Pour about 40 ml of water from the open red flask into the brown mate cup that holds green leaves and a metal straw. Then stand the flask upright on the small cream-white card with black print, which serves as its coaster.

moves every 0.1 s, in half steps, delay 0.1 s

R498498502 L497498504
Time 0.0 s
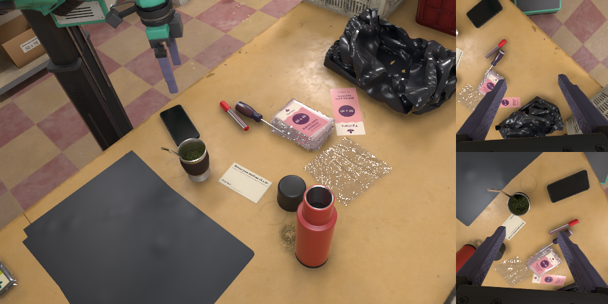C552 R458635411500600500500500600080e383574412 L484608496499600500500500600080e446580553

R500498500
R506498491499496496500
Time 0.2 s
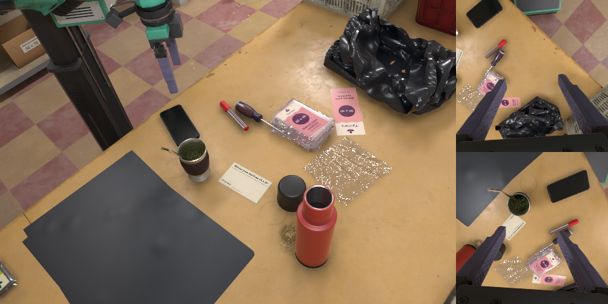C552 R458635411500600500500500600080e383574412 L484608496499600500500500600080e446580553

R517500475498488487500e496520489
R529502457498480481500e495532483
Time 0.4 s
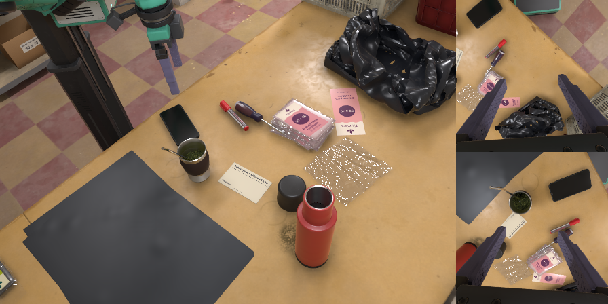C552 R459635410501600500499500600080e383574412 L484608496499600500500500600080e446580553

R539506438493474476500e498542479
R548512424487466473500e502552478
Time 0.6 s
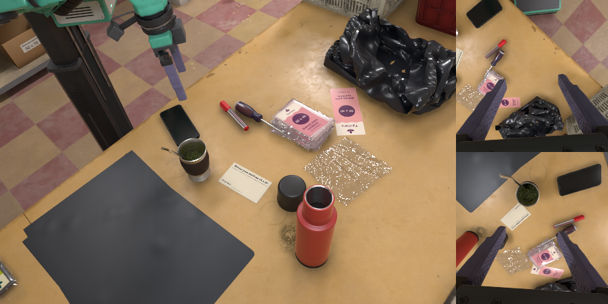C552 R463635403510599499489502599080e382578410 L484608496499600500500500600080e446580553

R556516413481458472500e509560477 L498500502
R563520407473450474500e519566477
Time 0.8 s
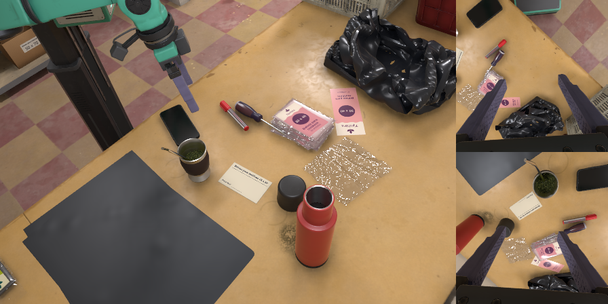C552 R467637397518598497479506598080e382583408 L484608496499600500500500600080e446580553

R570526404460444478500e526568481
R574530403446440483500e538566485
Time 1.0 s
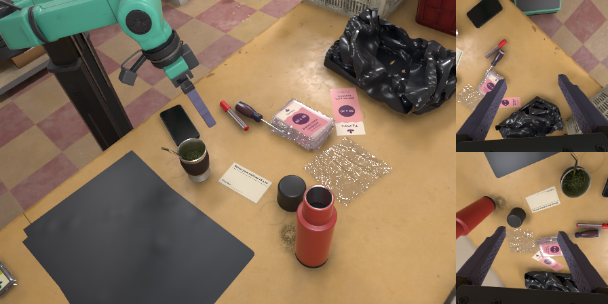C552 R476640383531595491458522588080e384591405 L484608496499600500500500600080e446580552

R576526405434436493500e547558491
R572516412425438506500e554546496
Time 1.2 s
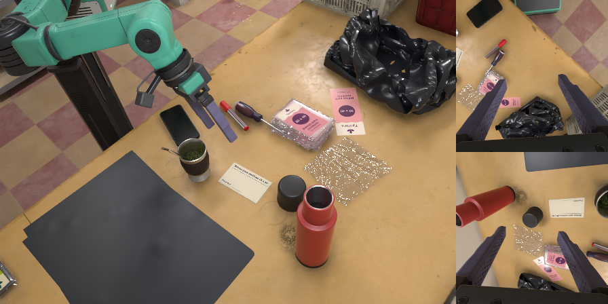C552 R485643372538590480440541569080e388598404 L484608496499600500500500600080e446580553

R565502421420442515500e553538502
R561484431414444522500e550532504
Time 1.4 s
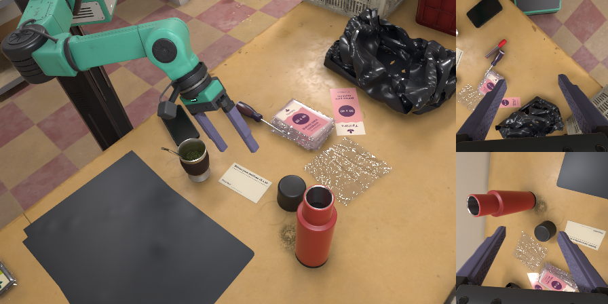C552 R493645363541584465425553540080e394603403 L484608496499600500500500600080e446580553

R560464445413448526500e547516507 Le498498498
R559448461417452528500e546506507
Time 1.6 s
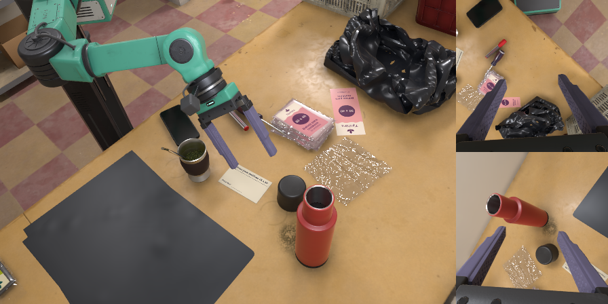C552 R499644356542575449415553507080e400607404 L484608496499600500500500600080e446580553

R562428467412452531500e547498511 Le497502495
R556428485423462529500e539494510
